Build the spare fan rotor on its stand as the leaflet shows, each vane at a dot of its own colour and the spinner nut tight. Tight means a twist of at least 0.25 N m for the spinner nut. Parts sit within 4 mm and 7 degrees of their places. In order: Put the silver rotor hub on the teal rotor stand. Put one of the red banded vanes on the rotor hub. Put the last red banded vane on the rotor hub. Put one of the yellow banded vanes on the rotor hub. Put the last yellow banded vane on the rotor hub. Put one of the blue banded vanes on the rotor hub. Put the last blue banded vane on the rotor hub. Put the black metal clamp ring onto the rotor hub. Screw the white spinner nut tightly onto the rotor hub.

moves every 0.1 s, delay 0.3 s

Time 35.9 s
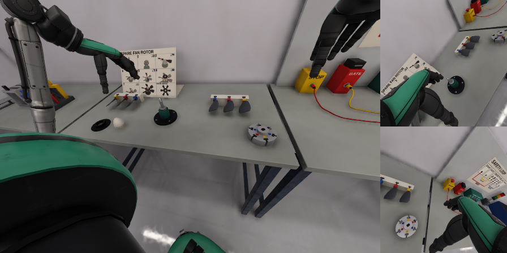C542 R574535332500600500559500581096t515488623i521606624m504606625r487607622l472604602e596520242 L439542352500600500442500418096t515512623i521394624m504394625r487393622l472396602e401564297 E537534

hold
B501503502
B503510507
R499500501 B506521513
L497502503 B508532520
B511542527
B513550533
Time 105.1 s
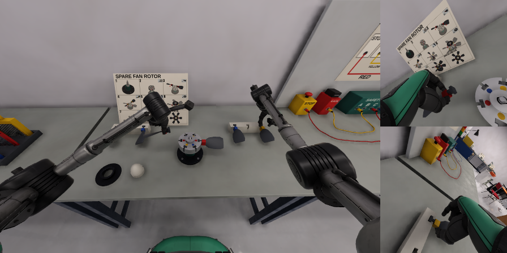C543 R601618376500600500600500502019t515523624i515571626m506543574r490541565l479539559e578572290 L473602347496600500531501405002t516464624i516440625m507455563r490457556l478458551e414577279 E500539

L516505492500511499500
L508503496
hold
L500499500500500500500
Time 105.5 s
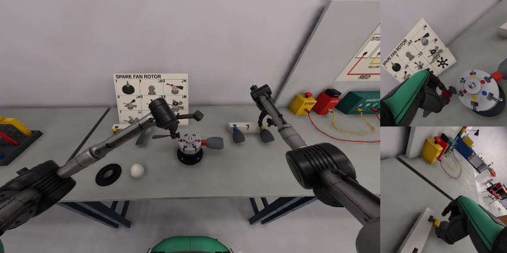C543 R601618376500600500600500502019t515523624i515571626m506543574r490541565l479539559e578572290 L483603343495600500509500400002t516464624i516440625m507455563r490457556l478458551e415579278 E500539

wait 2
L500501499
L499502499
L499503500501501501500
L499503500
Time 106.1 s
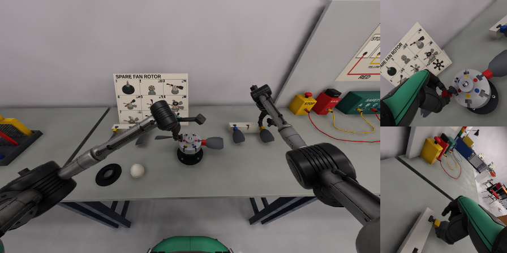C543 R601618376500600500600500502019t515523624i515571626m506543574r490541565l479539559e578572290 L486604342496600500502500400002t516464624i516440625m507455563r490457556l478458551e415579278 E500539

L499503500
L499502500500500501500
hold
hold
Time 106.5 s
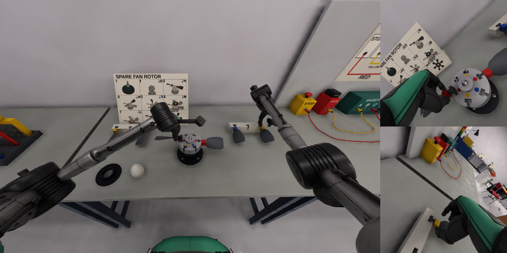C543 R601618376500600500600500502019t515523624i515571626m506543574r490541565l479539559e578572290 L485606342495600501501501400002t516464624i516440625m507455563r490457556l478458551e415579278 E500539

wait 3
L500500499
hold
L500501499
hold
L500501499
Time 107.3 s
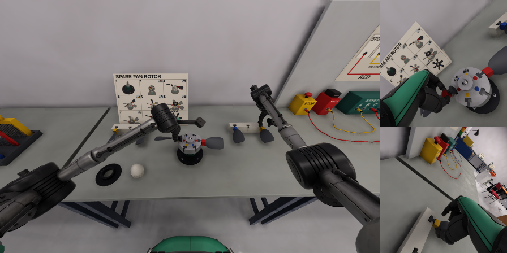C543 R601618376500600500600500502019t515523624i515571626m506543574r490541565l479539559e578572290 L485606342494600501501501400002t516464624i516440625m507455563r490457556l478458551e415579277 E500539

hold
L500501499
L500501500
hold
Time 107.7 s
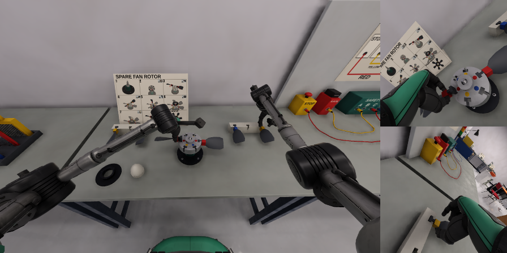C543 R601618376500600500600500502019t515523624i515571626m506543574r490541565l479539559e578572290 L485607342494600501501501400002t516464624i516440625m507455563r490457556l478458551e415580277 E500539

L500501500
hold
L500501499
Lt505469485
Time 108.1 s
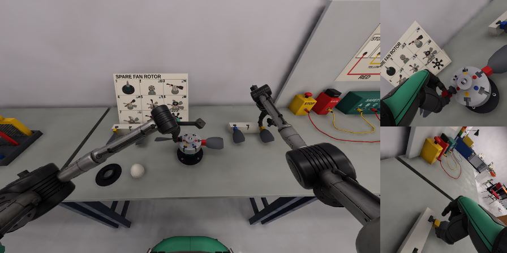C543 R601618376500600500600500502019t515523624i515571626m506543574r490541565l479539559e578572290 L485607342494600501501501400002t516464624i516440625m507455563r490457556l478458551e415580277 E500539

L500502500
hold
L501502500
L501501500
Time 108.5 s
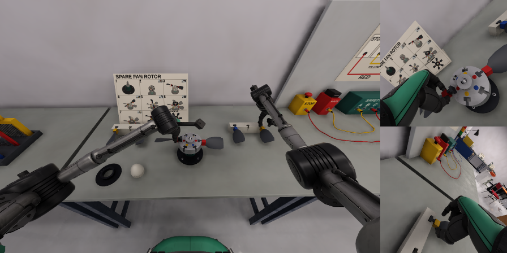C543 R601618376500600500600500502019t515523624i515571626m506543574r490541565l479539559e578572290 L485608342494600501501501400002t516464624i516440625m507455563r490457556l478458551e415580277 E500539

L500502499
L500502499
L500503500
L500504500
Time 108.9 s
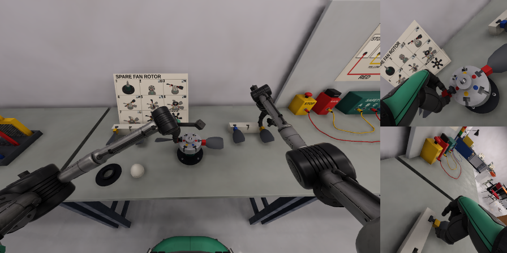C543 R601618376500600500600500502019t515523624i515571626m506543574r490541565l479539559e578572290 L485609342494600501501501400002t516464624i516440625m507455563r490457556l478458551e415580277 E500539

L500504500
L500503500
L500503500
L500503500
